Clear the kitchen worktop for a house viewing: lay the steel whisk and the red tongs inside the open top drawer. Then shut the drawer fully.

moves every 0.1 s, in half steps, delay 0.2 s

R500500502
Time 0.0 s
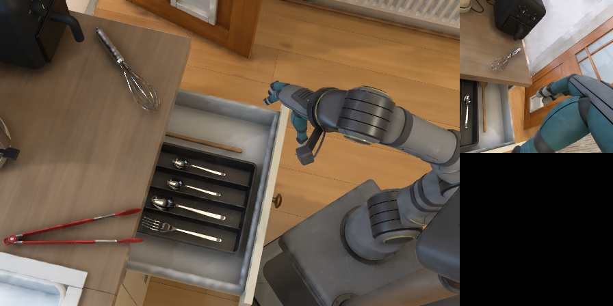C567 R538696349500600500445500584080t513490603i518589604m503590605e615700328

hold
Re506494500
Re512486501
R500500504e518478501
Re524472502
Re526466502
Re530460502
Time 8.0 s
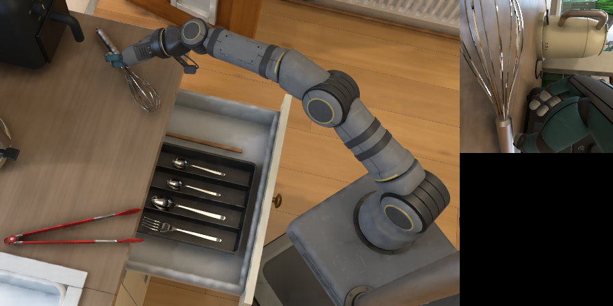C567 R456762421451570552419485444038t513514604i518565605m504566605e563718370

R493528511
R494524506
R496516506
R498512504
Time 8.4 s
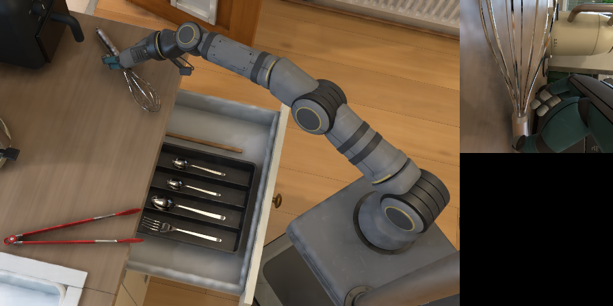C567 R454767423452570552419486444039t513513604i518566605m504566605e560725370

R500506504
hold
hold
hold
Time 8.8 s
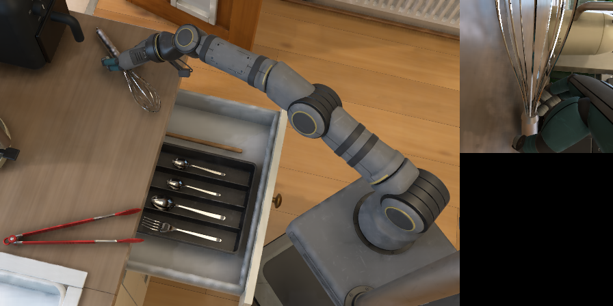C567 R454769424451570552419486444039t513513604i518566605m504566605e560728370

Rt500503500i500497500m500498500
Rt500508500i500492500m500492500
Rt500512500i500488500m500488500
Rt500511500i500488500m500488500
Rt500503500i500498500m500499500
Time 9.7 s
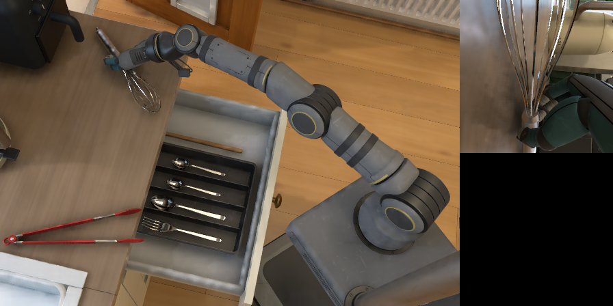C567 R454769424452570552419486444016t513526604i518554605m503555605e560728370

Rt502524489i499483493m501490496
Rt501520492i499485494m501490497
Rt500514495i500488496m501492498
Rt500507498m500498501
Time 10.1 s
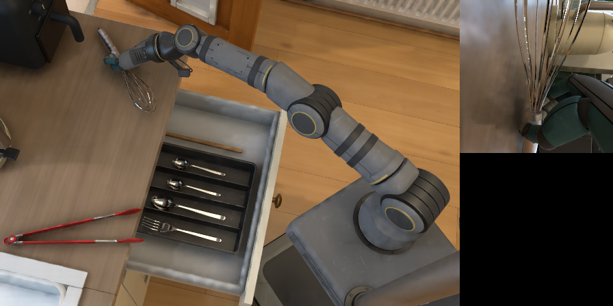C567 R454769424451570552419486444003t515534602i517546603m503553604e560728370

Rt501502500i501498500
Rt500498501i500500501m500502501
Rt500497501i500500501
Rt499496502i500501501m500501501
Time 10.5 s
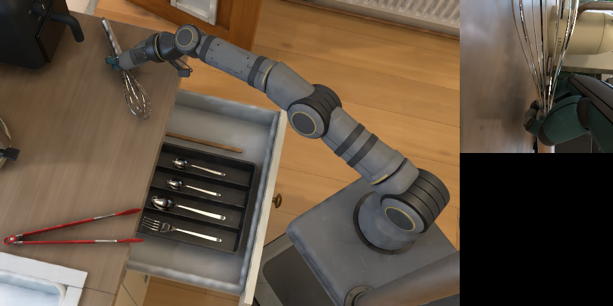C567 R454769424452570552419486444000t514537601i518546603m504548604e560728370

Rt499496502
hold
Rt500499500m500499500
R504498502498502498500
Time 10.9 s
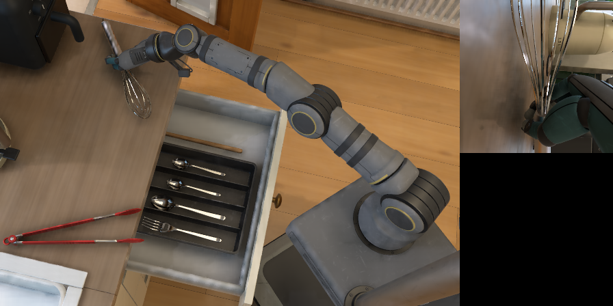C567 R454769424451570552419486444003t513532603i518547604m504550605e560728370

R506496504498504498500t500499500
R508496503496508496500i500501501
R510496505494512494500
R512496505491514491500
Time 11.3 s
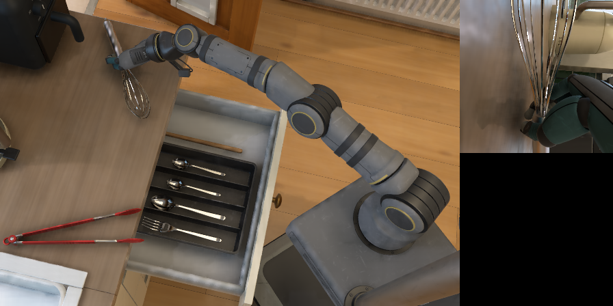C567 R454769424453571552418486445004t513531603i518547604m504549605e560727370

R516496505489516489500t500499501i500501500m500501500
R519496507487520489500
R521494506485522489500
R521496508485524487500
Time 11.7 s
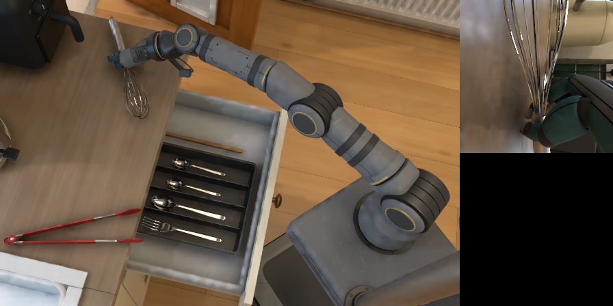C567 R456769425460576552413488452006t513530604i518548605m504549605e559724369

R523496506485524487500m500499500
R523496506483524487500
R523496506483524489500
R522496504483524489500
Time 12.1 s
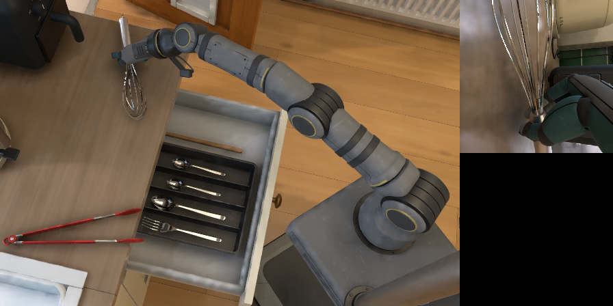C567 R460769426472582550407490465007t513529605i518549605m504550605e559722367

R522496504483524491500
R522496504483524491500
R522496504481524491500
R522496502481524491500
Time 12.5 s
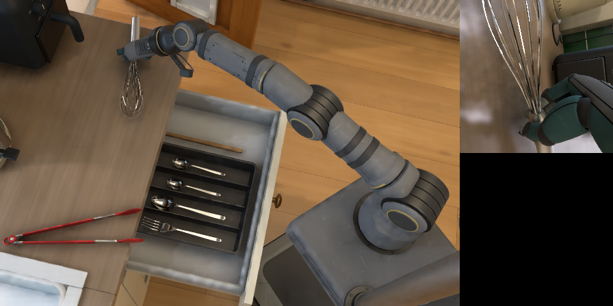C567 R463769427483588544403493479007t513529605i518549605m504550605e558721365

R524498500481524493500
R522498500481524493500
R522498500482524495500
R522496502482524495500
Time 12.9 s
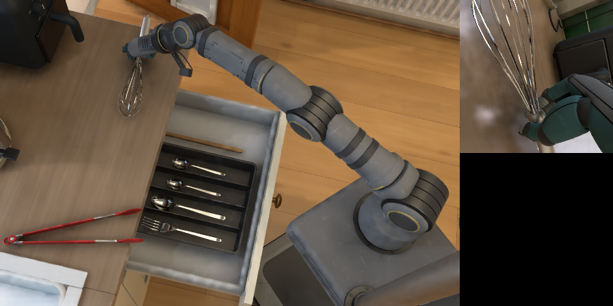C567 R467769427493593537400495492007t513529605i518549605m504550605e558720364

R522496500482524495500
R520496500484522495500
R518496499486518497500
R516498499488516499500
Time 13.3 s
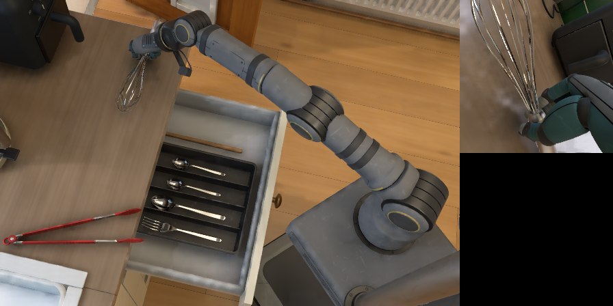C567 R471769427500596527400498506007t513529605i518549605m504550605e558719364

R514498499488514499500
R510500499490512499500
R508498499492508499500
R506498502496506498500
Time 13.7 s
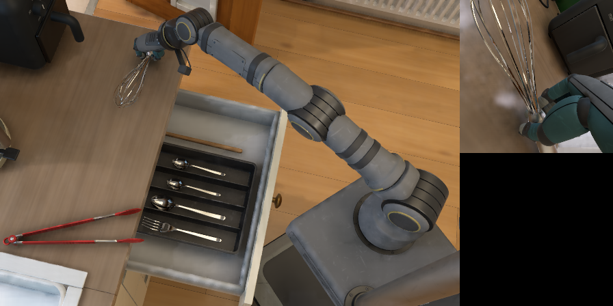C567 R473769427503598520401500516007t513529605i518549605m504550605e558718364

R506498502
R504498500498502500500
R502498500
hold
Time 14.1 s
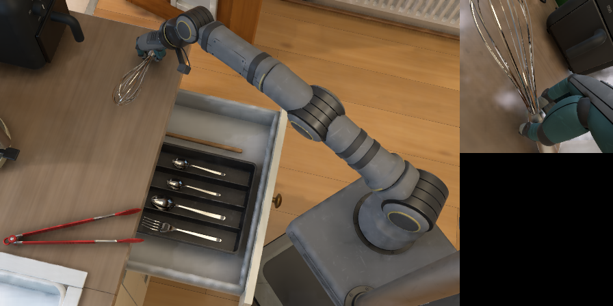C567 R474769427504598517402501519007t513529605i518549605m504550605e558718364

hold
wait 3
Rt500499500i500501500m500501500
Rt500498500i500502500m500502500
Rt500497500i500503500m500503500
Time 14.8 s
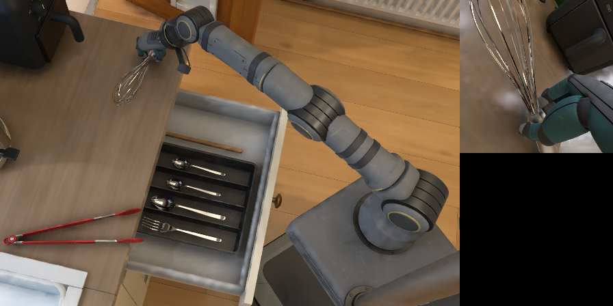C567 R474769427504599517402501519007t513529605i518549605m504550605e558718364

Rt500497500i500503500m500503500
Rt500494500i500506500m500506500
Rt500488499i500510500m500510500
Rt500488499i500509500
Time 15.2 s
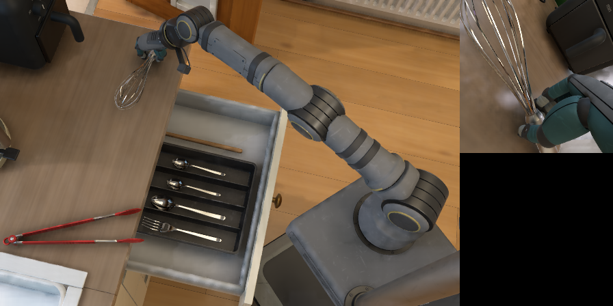C567 R474769427504599517402501519014t513526605i518552605m504553605e558718364

Rt500493500m500505500
Rt500499500i500502500
hold
hold
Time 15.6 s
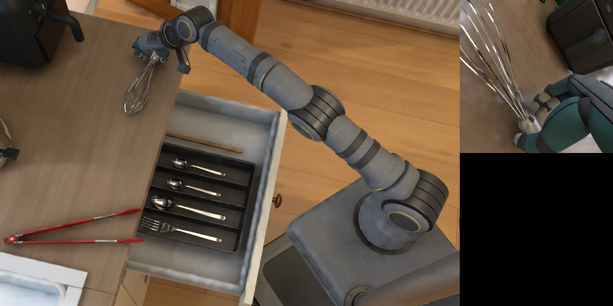C567 R474769427504599517402501519034t513515604i518562605m504562605e558718364

hold
hold
hold
hold
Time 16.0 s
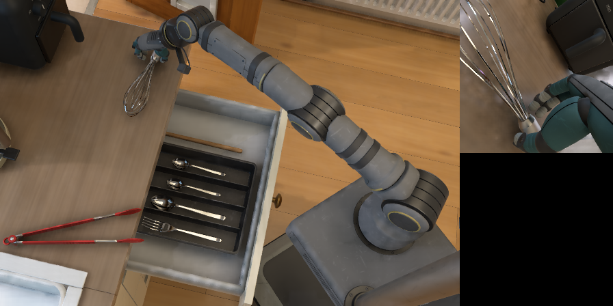C567 R474769427504599517402501519033t513516604i518562605m504562605e558718364

R502500502500502500500
R504500504498504500500
R507500507494510502500
R507498509490512503500
R509498511488514503500
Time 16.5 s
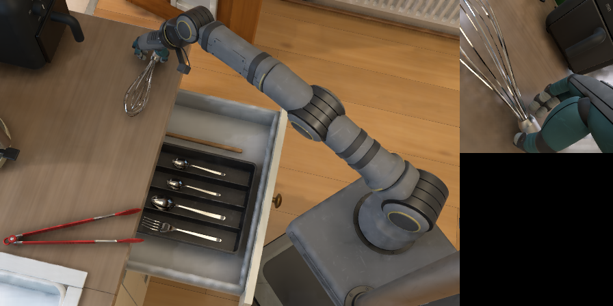C567 R474769427504599516402501520033t513516604i518562605m504562605e558718364

R507498509490514503500
R507498509492512503500
hold
hold
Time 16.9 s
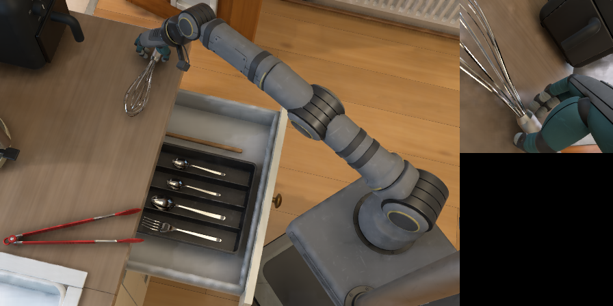C567 R475769428504599510404501528033t513516604i518562605m504562605e558720365

hold
hold
Rt499506500i500495500m500495500
Rt499511500i500490500
Ri500495500m500495500
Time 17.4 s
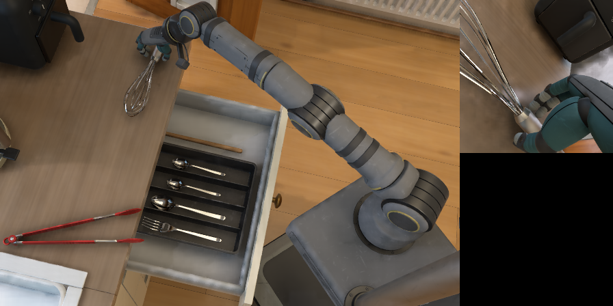C567 R475769429503600509405500530033t513516604i518562605m504562605e558720366

Rt500504500i500495500m500495500
Ri500497500m500495500
Rt501502499i500497499m500499499
Rt501511497i500494498m500498499
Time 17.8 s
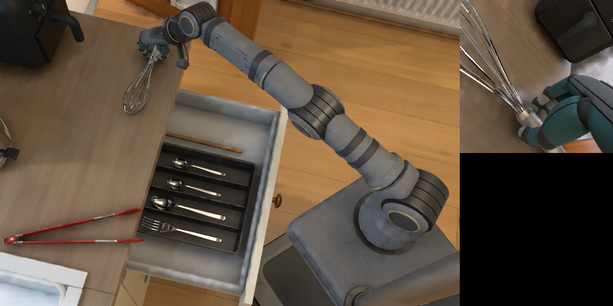C567 R475769429503600509405500530018t512525605i518555606m504556606e558720366

Rt502518494i499490497m500497498
Rt502519493i499489496m500496498
Ri499488496m500494498
Rt502517494
